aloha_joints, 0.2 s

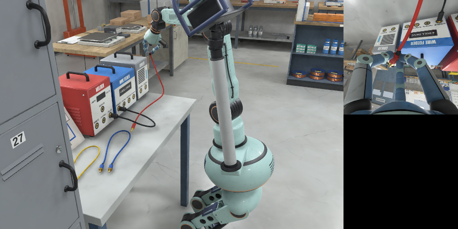R joints 25 -6 90 2 55 -71, 457 -208 1218, 46 -25 -85, 66 74 13, 7, tips 0 -26 145, 4 0 146, -5 1 147. Torso joints 200. Base. Camera -302 1352 1696, 33 -83 -45, -93 -36 -1
[0.444, -0.111, 1.575, 0.037, 0.965, -1.231, 0.05, 0.000, -0.026, 0.145, 0.004, 0.000, 0.146, -0.005, 0.001, 0.147, 0.200, 0.000, 0.000, 0.000]

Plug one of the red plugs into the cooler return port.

[0.534, -0.008, 1.557, 0.105, 0.928, -1.495, 0.26, 0.000, 0.003, 0.130, -0.033, -0.019, 0.106, 0.033, -0.019, 0.107, 0.200, 0.000, 0.000, 0.000]
